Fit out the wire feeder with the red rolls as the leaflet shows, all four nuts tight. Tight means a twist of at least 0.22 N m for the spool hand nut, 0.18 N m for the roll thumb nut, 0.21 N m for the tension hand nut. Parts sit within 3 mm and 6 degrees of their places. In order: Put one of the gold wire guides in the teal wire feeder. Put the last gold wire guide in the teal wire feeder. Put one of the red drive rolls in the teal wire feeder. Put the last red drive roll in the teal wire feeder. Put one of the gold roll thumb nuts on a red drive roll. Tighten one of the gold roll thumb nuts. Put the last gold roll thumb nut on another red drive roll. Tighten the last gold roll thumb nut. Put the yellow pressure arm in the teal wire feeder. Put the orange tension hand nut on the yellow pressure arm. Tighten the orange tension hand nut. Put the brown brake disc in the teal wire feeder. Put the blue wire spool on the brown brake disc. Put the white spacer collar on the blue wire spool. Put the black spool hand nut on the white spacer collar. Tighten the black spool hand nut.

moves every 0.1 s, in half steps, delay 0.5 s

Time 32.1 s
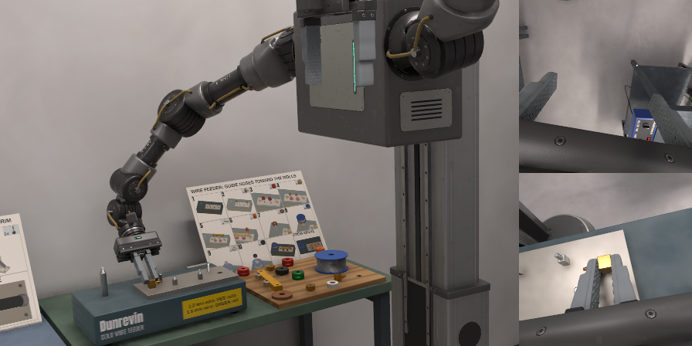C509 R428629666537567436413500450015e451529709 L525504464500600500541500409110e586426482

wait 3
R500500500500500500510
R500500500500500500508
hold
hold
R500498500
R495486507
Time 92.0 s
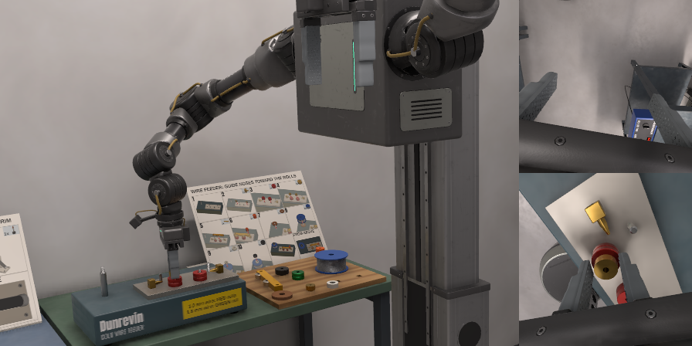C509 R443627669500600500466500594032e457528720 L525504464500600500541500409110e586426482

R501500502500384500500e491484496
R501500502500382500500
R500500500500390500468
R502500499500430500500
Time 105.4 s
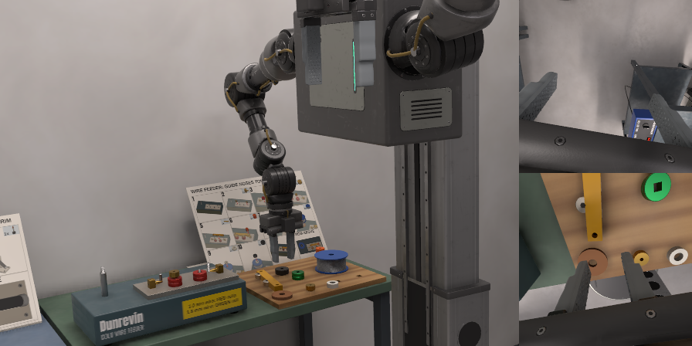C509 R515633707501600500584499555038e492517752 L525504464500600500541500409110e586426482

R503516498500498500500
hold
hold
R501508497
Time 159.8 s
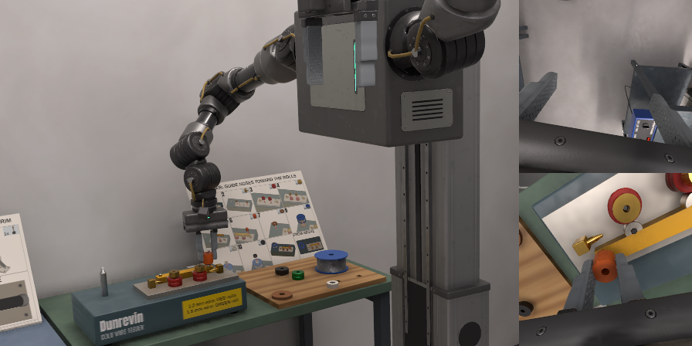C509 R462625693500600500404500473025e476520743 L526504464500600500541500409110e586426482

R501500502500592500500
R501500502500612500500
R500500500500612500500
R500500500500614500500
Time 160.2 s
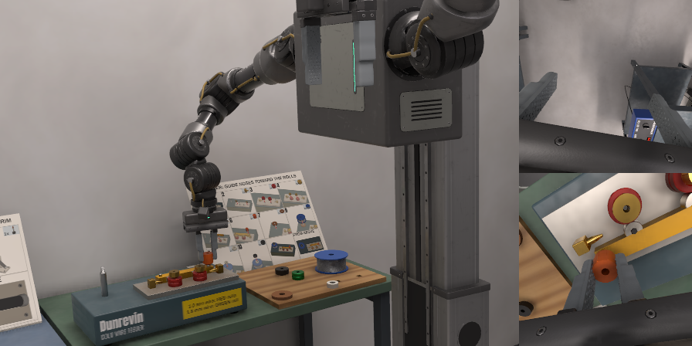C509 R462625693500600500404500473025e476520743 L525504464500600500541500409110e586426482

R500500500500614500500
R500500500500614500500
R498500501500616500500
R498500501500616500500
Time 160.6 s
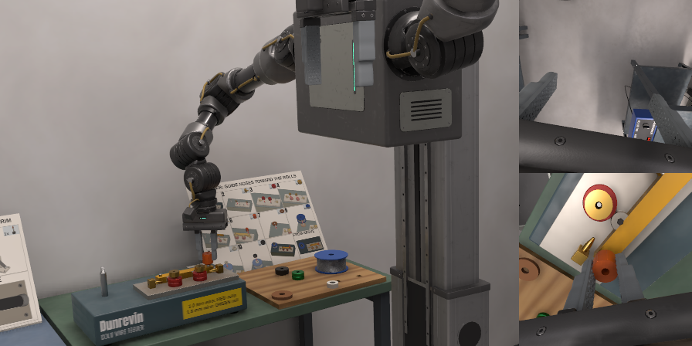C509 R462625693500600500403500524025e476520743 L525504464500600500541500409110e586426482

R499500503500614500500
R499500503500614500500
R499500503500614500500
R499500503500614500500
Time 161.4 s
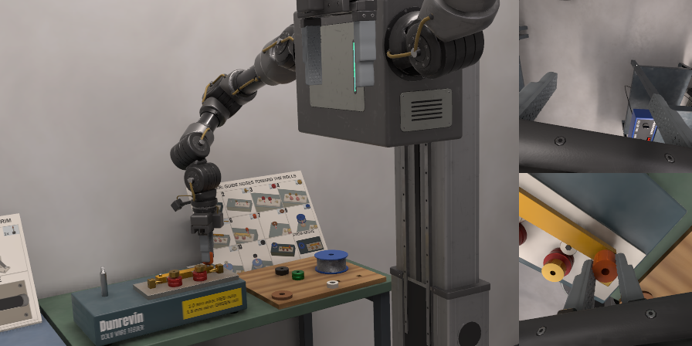C509 R462625693500600500542500591025e478522743 L525504464500600500541500409110e586426482

R499500503500614500500
R499500503500614500500
R499500503500612500500
R501500502500614500500
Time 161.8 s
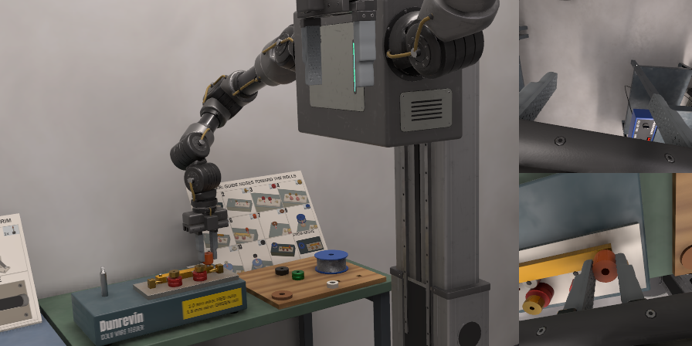C509 R462625693500600500592500540025e478522743 L525504464500600500541500409110e586426482

R501500502500616500500
R501500502500614500500
R501500502500612500500
R501500502500614500500
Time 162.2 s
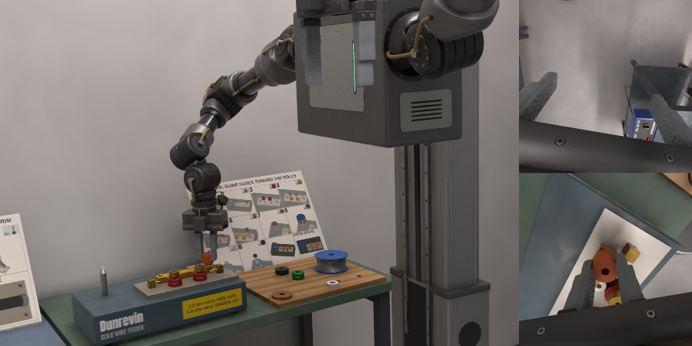C509 R462625693500600500591500460025e478523743 L525504464500600500541500409110e586426482

R501500502500608500500
R501500502500568500500
R501500502500526500500
hold
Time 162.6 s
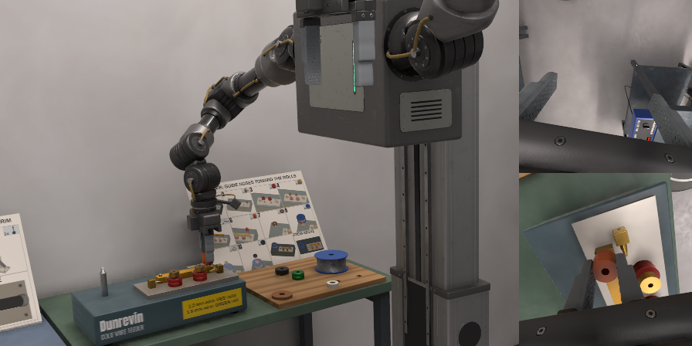C509 R462625693500600500532500405025e479524743 L525504464500600500541500409110e586426482

hold
R501500502500500500510
R501500502500500500509
hold
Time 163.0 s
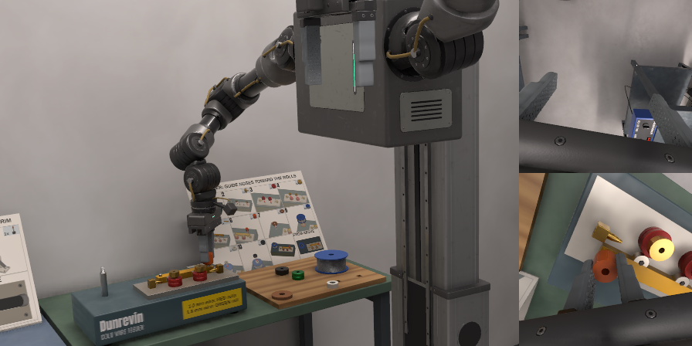C509 R462625693500600500464500407025e480525744 L525504464500600500541500409110e586426482

hold
R499500498500490500500
R499500498500452500500
R500500500500410500500
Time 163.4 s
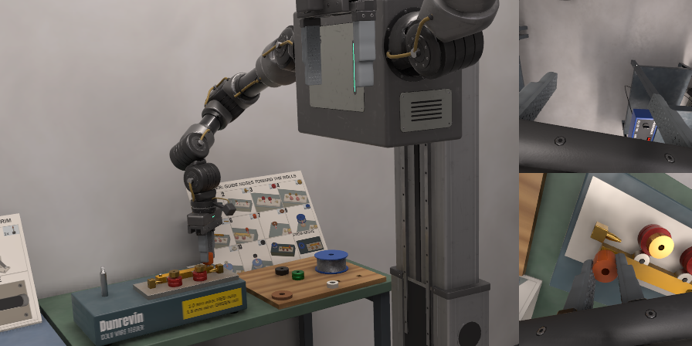C509 R462625693500600500462500408028e480525744 L525504464500600500541500409110e586426482

R500500500500388500500
R500500500500384500500e493490499
R500500500500384500500
R500498500500384500500
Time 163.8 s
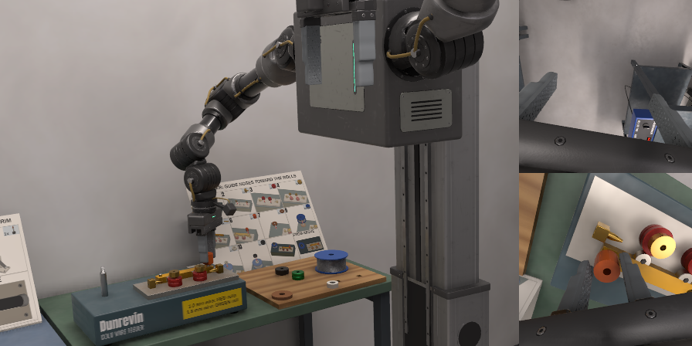C509 R462625693500600500464500407034e480524744 L525504464500600500541500409110e586426482

R502500499500382500500
R500500500500382500500
R500500500500384500500
R500500500500384500500
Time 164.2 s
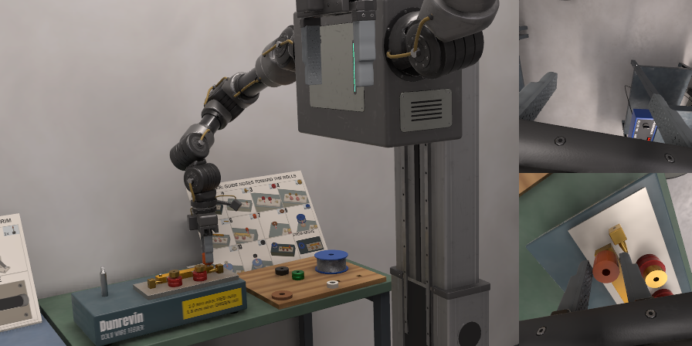C509 R462625693500600500544500410034e479523743 L525504464500600500541500409110e586426482

R500500500500384500500
R500500500500384500500
R500500500500384500500
R500500500500382500500
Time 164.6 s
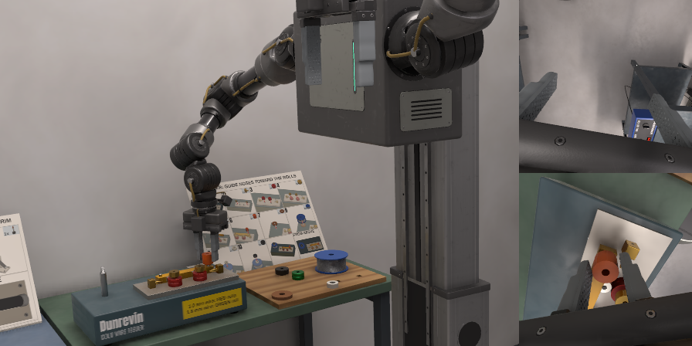C509 R462625693500600500593500464034e478523743 L525504464500600500541500409110e586426482

R500500500500384500500
R500500500500384500500
R500500500500382500500
R501498502500384500500
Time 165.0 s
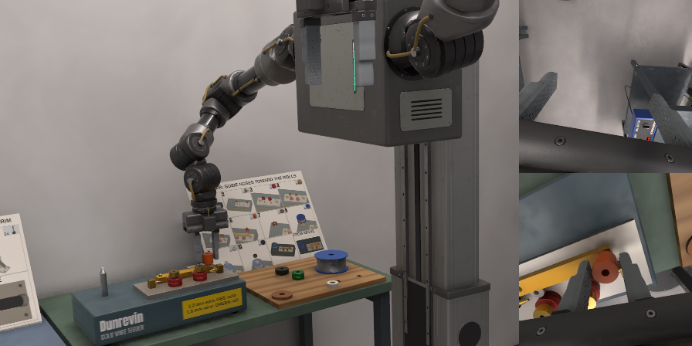C509 R462625693500600500589500545034e478522743 L525504464500600500541500409110e586426482

R501498502500384500500
R500500500500384500500
R500500500500382500500
R500500500499382498500e493492499
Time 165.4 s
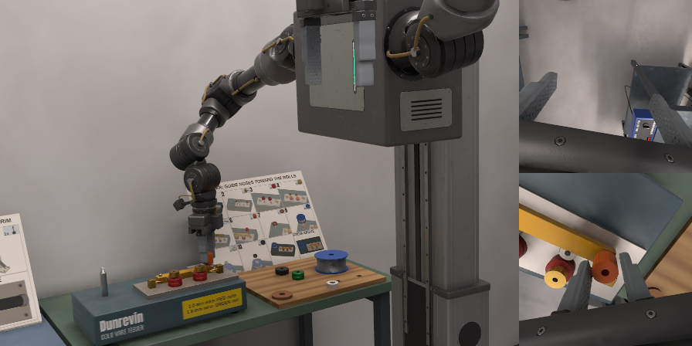C509 R462625693500600500524500597034e478522743 L525504464500600500541500409110e586426482

R500500500499384498500
R499500498500384500500
R502500499500384500500
R500500500498392501466
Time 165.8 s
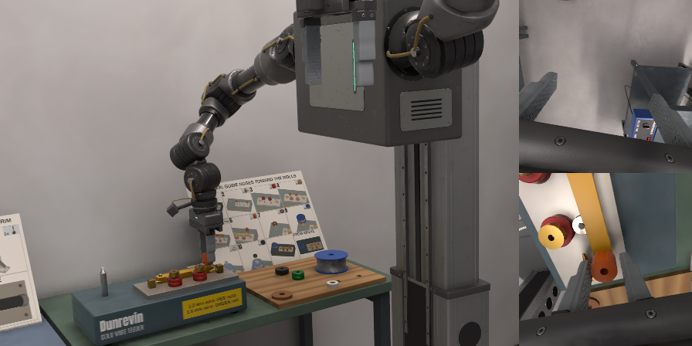C509 R462625693500600500444500583034e477521743 L525504464500600500541500409110e586426482

R500500500500430500500
R501500502500472500500
hold
hold
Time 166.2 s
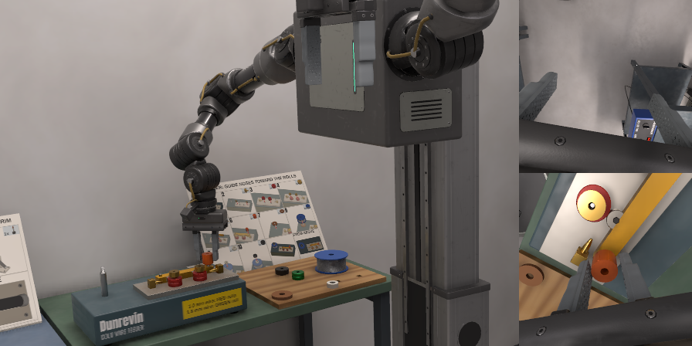C509 R462625693500600500401500512034e476521743 L525504464500600500541500409110e586426482

hold
R500500500500508500500
R500500500500550500500
R500500500500594500500
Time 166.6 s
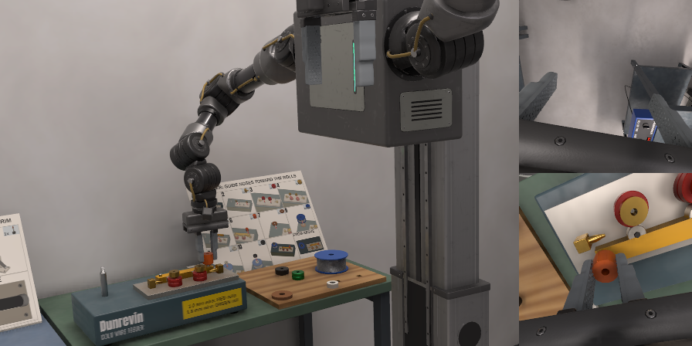C509 R462625693500600500408500461026e476520743 L525504464500600500541500409110e586426482

R500500500500618500500
R500500500500622500500
R500500500500622500500
R500500500500624500500
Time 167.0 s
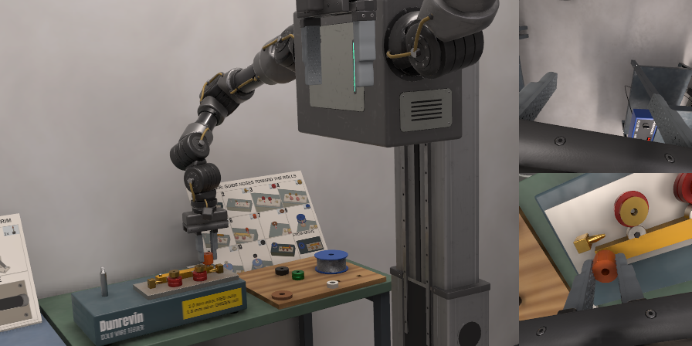C509 R462625693500600500407500463025e476520743 L525504464500600500541500409110e586426482

R500500500500624500500
R498500501500624500500
R498500501500624500500e498496501
R498500501500622500500
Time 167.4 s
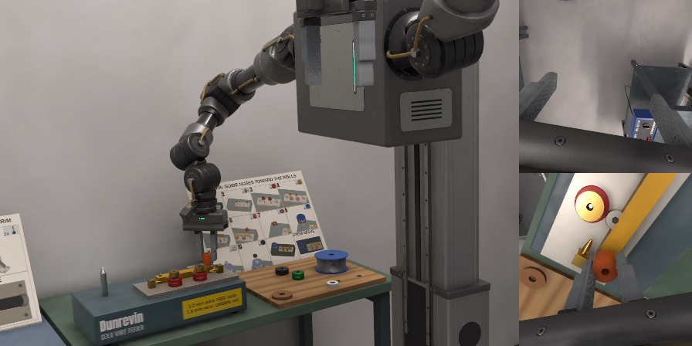C509 R462625693500600500412500547025e477521743 L525504464500600500541500409110e586426482

R499500503500622500500
R499500503500624500500
R499500503500624500500
R499500503500622500500
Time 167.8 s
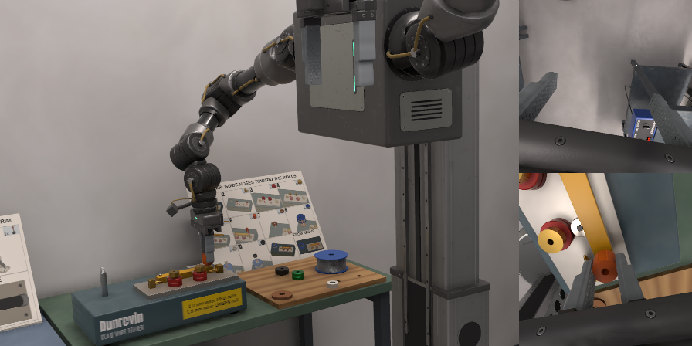C509 R462625693500600500471500596025e477522743 L525504464500600500541500409110e586426482

R499500503500622500500
R499500503500624500500
R499500503500622500500
R499500503500624500500
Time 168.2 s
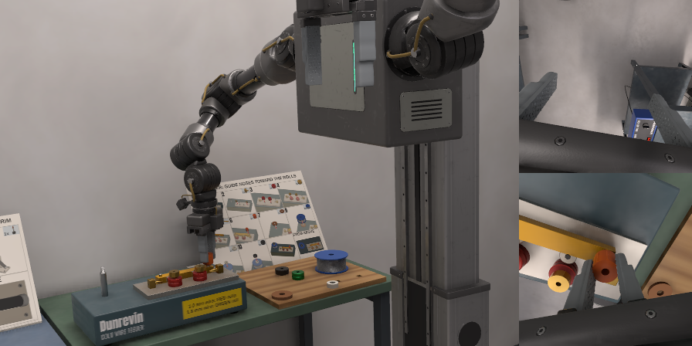C509 R462625693500600500556500583025e477522743 L525504464500600500541500409110e586426482

R499500503500622500500
R499500503500624500500
R501500502500622500500
R501500502500624500500
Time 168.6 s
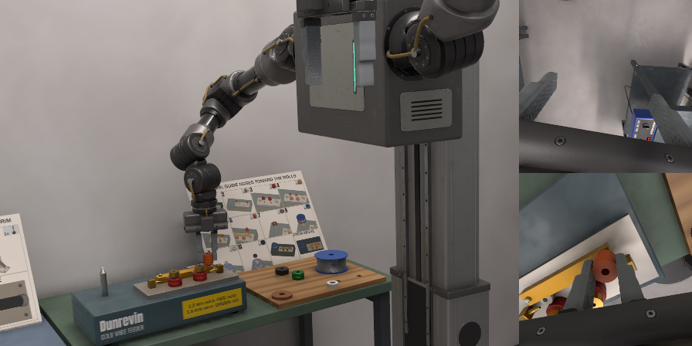C509 R462625693500600500600500510025e478523743 L525504464500600500541500409110e586426482

R501500502500622500500e498496501
R501500502500614500500
R501500502500574500500
R501500502500530500500
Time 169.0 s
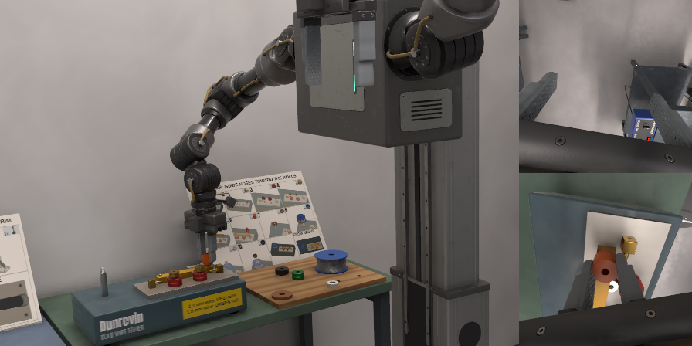C509 R462625693500600500570500429025e479524743 L525504464500600500541500409110e586426482

hold
hold
R501500502500500500510
R501500502500500500509
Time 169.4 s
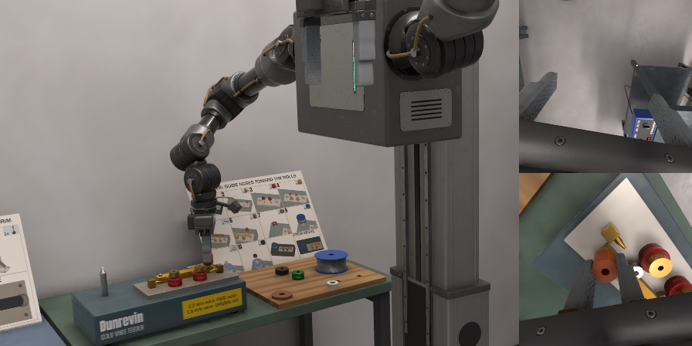C509 R462625693500600500491500400025e479524743 L525504464500600500541500409110e586426482

hold
hold
R500500500500492500500
R500498500500452500500
R499498498500410500500
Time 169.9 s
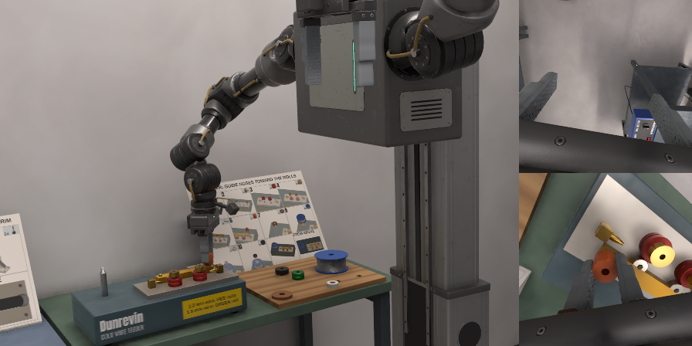C509 R462625693500600500478500402025e479524743 L525504464500600500541500409110e586426482

R499500498500388500500
R500500500500386500500
R500500500500384500500
R500500500500382500500
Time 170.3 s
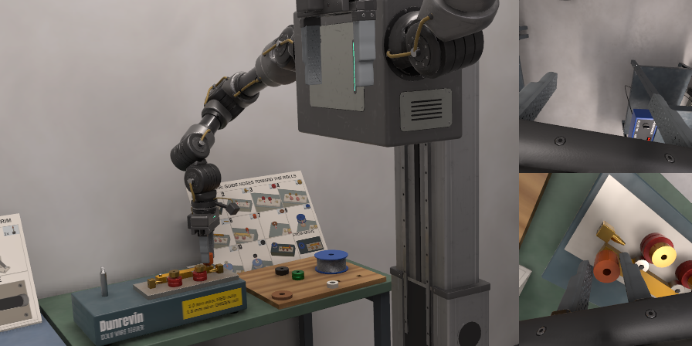C509 R462625693500600500480500402034e479524744 L525504464500600500541500409110e586426482

R500500500500384500500
R500500500500384500500
R500500500500382500500
R500500500500384500500
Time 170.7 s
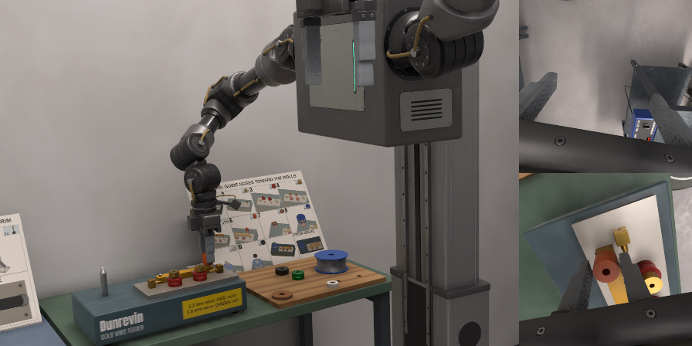C509 R462625693500600500550500413034e479523743 L525504464500600500541500409110e586426482

R500500500500384500500
R500500500500384500500
R500500500500382500500
R500500500500382500500
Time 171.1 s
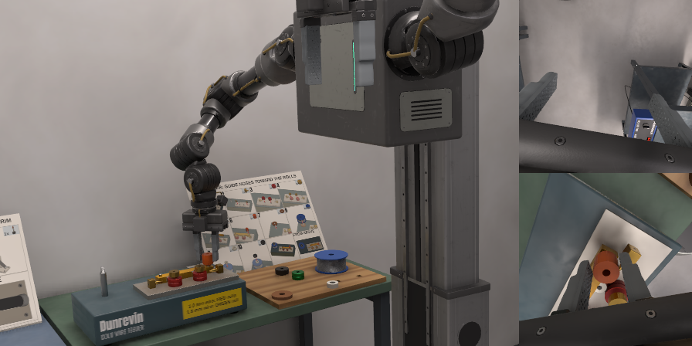C509 R462625693500600500598500480034e479523743 L525504464500600500541500409110e586426482

R502500499500382500500
R502500499498384501500
R500500500498382501500
R501498502500384500500e493490499
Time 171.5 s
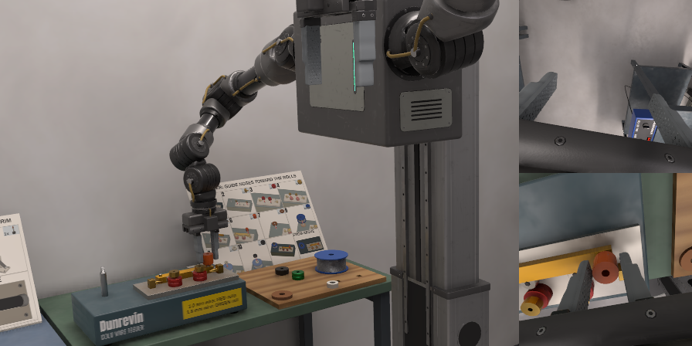C509 R462625693500600500580500560034e478523743 L525504464500600500541500409110e586426482

R500498500500384500500
R500500500500384500500
R500502500500382500500
R500500500500382500500
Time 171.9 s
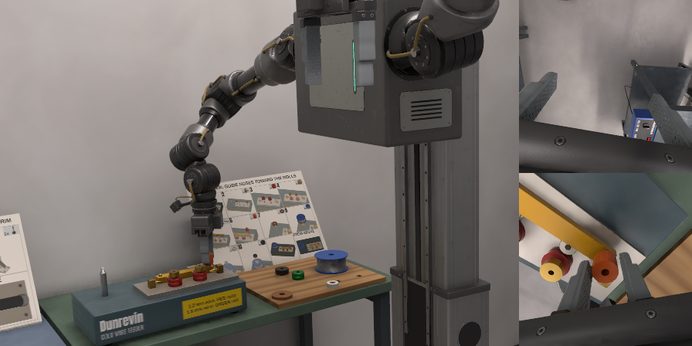C509 R462625693500600500508500600034e478522743 L525504464500600500541500409110e586426482

R500498500500382500500
R500500500500384500500
R500500500500384500500
R500500500500390500466
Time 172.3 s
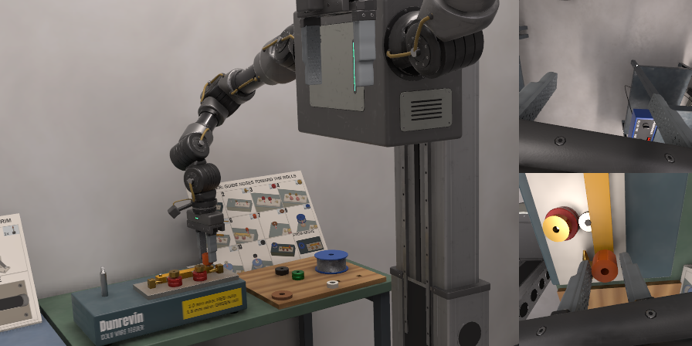C509 R462625693500600500431500572034e476521743 L525504464500600500541500409110e586426482

R500500500500432500500
R500500500500472500500
hold
hold
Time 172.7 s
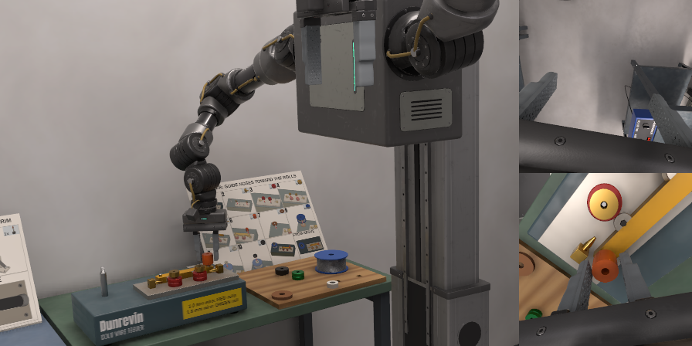C509 R462625693500600500400500496034e476521742 L525504464500600500541500409110e586426482

hold
R501500502500508500500
R501500502500548500500
R500500500500590500500
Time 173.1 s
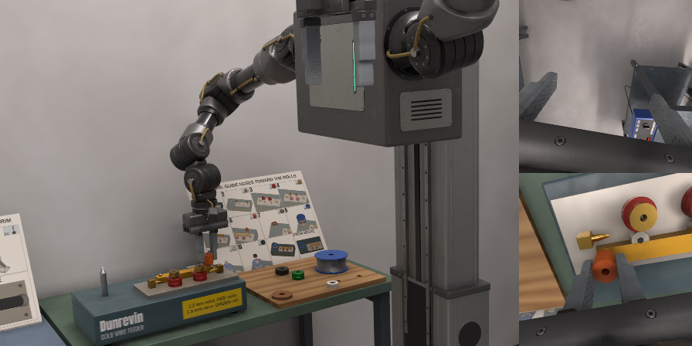C509 R462625693500600500416500446026e476520742 L525504464500600500541500409110e586426482

R500500500500614500500
R500500500500616500500
R500500500500618500500
R500500500500618500500
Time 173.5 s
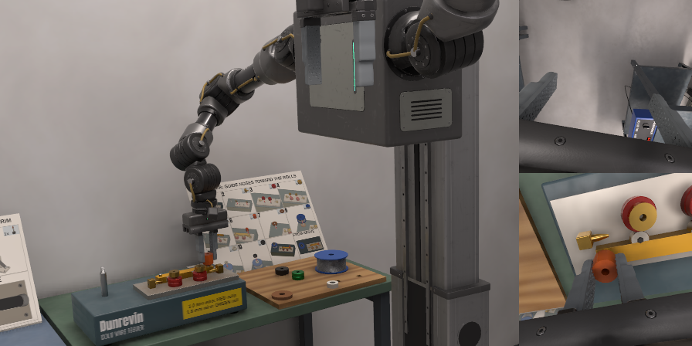C509 R462625693500600500413500451025e476520742 L525504464500600500541500409110e586426482

R500500500500618500500
R500500500500618500500e498496501
R498500501500616500500
R498500501500616500500
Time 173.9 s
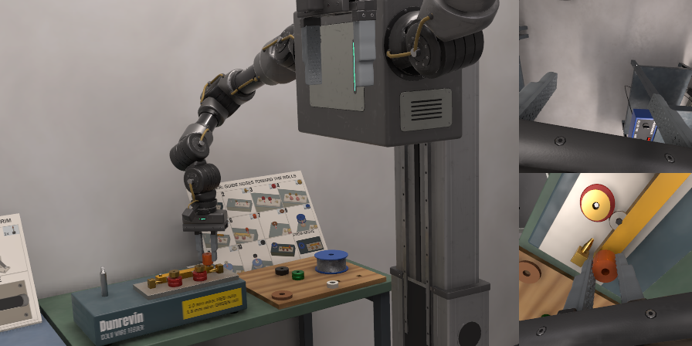C509 R462625693500600500404500528025e476521743 L525504464500600500541500409110e586426482

R498500501501618502500
R499500503501618502500
R499500503500616500500
R499500503500616500500
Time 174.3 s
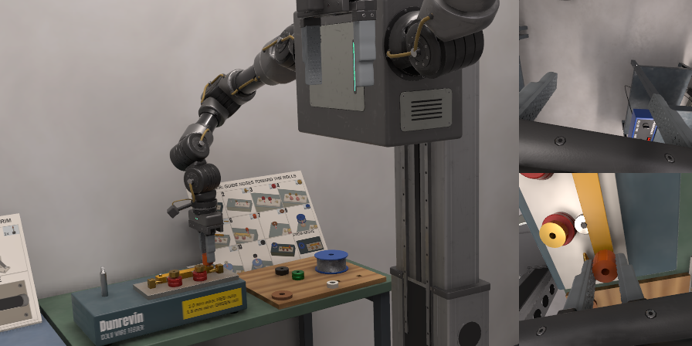C509 R462625693500600500458500591025e477521743 L525504464500600500541500409110e586426482

R499500503501616502500
R499500503502618499500
R499500503500616500500
R499500503500618500500
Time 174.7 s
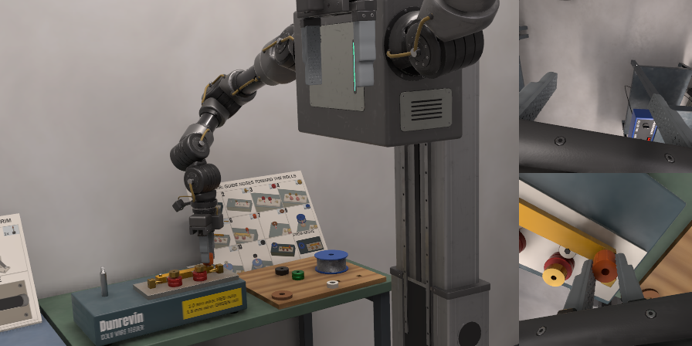C509 R462626693500600500541500591025e477522743 L525504464500600500541500409110e586426482

R499500503502618499500
R499500503502618499500
R499500503502616499500
R502500503502618499500e497498499
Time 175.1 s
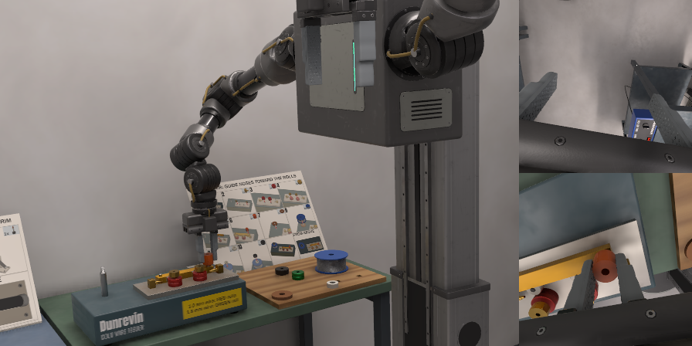C509 R462626693500600500595500530025e478523743 L525504464500600500541500409110e586426482

R502500503500616500500
R501500502500616500500
R501500502500616500500
R501500502499610498500
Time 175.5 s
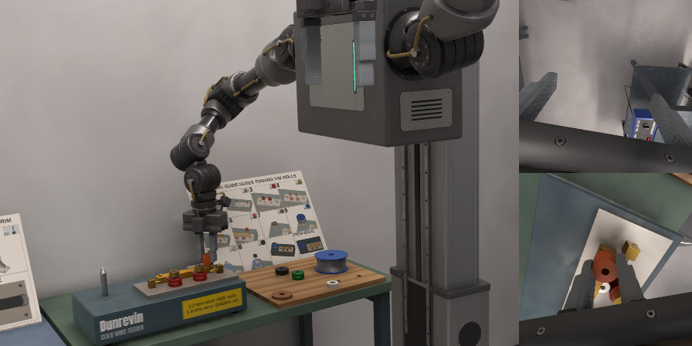C509 R462626693500600500586500449025e479524743 L525504464500600500541500409110e586426482

R501500502499570498500
hold
R501500502500504500500
hold
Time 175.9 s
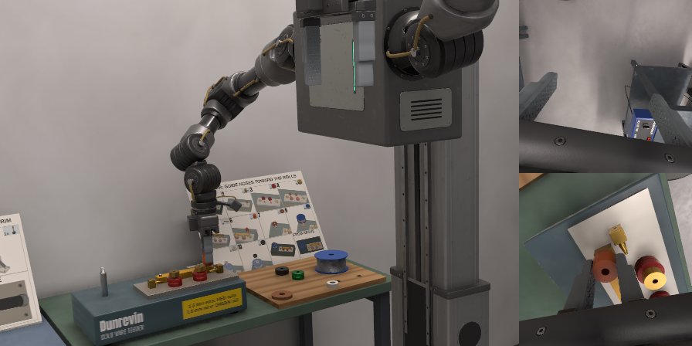C509 R462626693499600500518500402025e479524743 L525504464500600500541500409110e586426482

hold
R501500502499500498510
R501500502499500498509
hold
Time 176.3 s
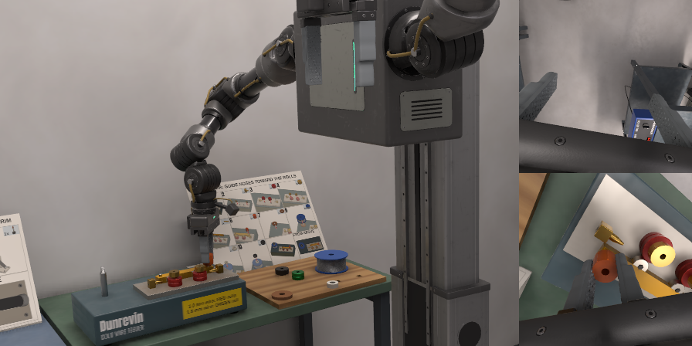C509 R462626693499600500477500403025e480524743 L525504464500600500541500409110e586426482

hold
R500500500500474500500
R500500500500430500500
R501498497500396500500
R502498499500386500500
R500500500500382500500
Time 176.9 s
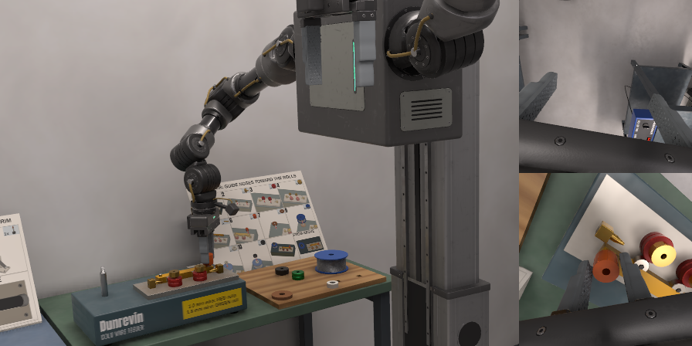C509 R462626693500600500477500403034e480524744 L525504464500600500541500409110e586426482

R500500500500382500500
R500500500500382500500
R500500500500382500500
R500500500500384500500
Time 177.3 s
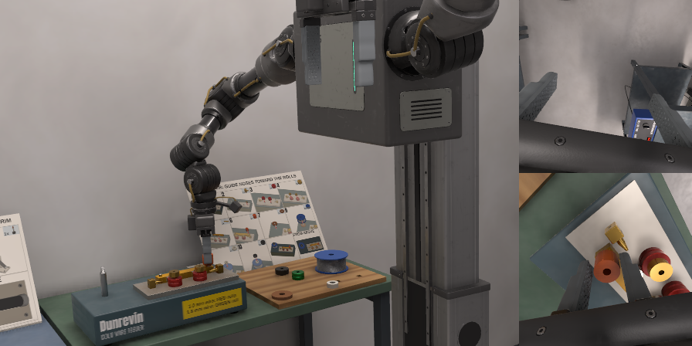C509 R462626693500600500529500404034e479524743 L525504464500600500541500409110e586426482

R500500500500384500500
R500500500500384500500
R500500500500384500500
R500500500500382500500
